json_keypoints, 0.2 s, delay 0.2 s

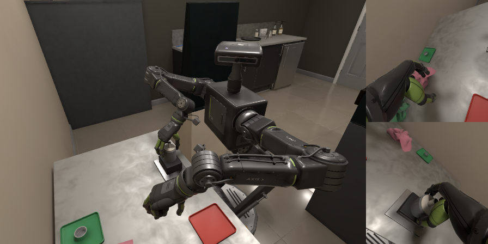R 362 52 929, 0 0 -100, 97 25 0, 66, tips 15 6 124, 24 87 126, 6 87 125, -10 41 66, -22 39 59. L 468 388 999, 0 0 -100, -89 45 0, 56, tips 15 -11 124, 24 -82 126, 6 -82 125, -10 -40 66, -21 -39 60. Base. Camera 542 741 1523, -29 -80 -53, -94 34 -1
{"right": {"points": [362.2, 51.8, 1049.4, 320.3, 41.5, 929.5, 403.3, 63.0, 929.3], "thumb": [15.4, 6.3, 124.5], "index": [24.3, 87.2, 125.6], "middle": [6.4, 86.9, 125.3], "ring": [-9.7, 40.9, 65.6], "little": [-21.5, 38.9, 59.2]}, "left": {"points": [468.0, 388.1, 1119.1, 433.9, 404.7, 999.1, 501.5, 370.3, 999.1], "thumb": [15.0, -11.3, 124.3], "index": [23.6, -82.3, 125.6], "middle": [5.9, -82.2, 125.4], "ring": [-9.9, -40.1, 66.5], "little": [-21.3, -39.0, 59.7]}, "base": [0.0, 0.0, 0.000]}

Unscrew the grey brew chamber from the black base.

{"right": {"points": [361.9, 52.6, 1049.9, 327.2, 77.9, 929.9, 396.6, 26.9, 930.0], "thumb": [15.9, 6.0, 124.5], "index": [24.3, 87.7, 125.6], "middle": [6.3, 87.0, 125.4], "ring": [-9.8, 40.9, 65.8], "little": [-20.9, 38.8, 58.8]}, "left": {"points": [468.0, 388.1, 1119.1, 433.8, 404.7, 999.1, 501.7, 370.2, 999.1], "thumb": [15.2, -11.4, 124.4], "index": [23.6, -82.5, 125.6], "middle": [5.8, -82.4, 125.4], "ring": [-9.9, -40.1, 66.8], "little": [-21.4, -38.7, 59.3]}, "base": [0.0, -0.1, 0.000]}
